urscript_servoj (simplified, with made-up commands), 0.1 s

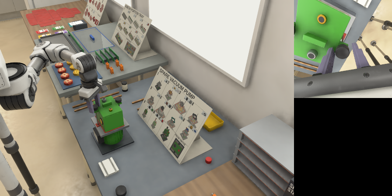R joints -68 88 76 145 79 100 155, 517 -17 231, 0 0 -100, -80 -61 0, 39. Torso joints 690. Base. Camera 312 -935 953, 36 71 -60, 88 -48 -3
servoj([-1.1846, 1.5384, 1.3209, 2.5284, 1.3848, 1.7411, 2.7065])
rq_move(165)
set_torso([0.690])
set_base([0.000, 0.000, 0.0000])

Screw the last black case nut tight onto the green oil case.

servoj([-1.1897, 1.5547, 1.3304, 2.5266, 1.3837, 1.7229, 2.5211])
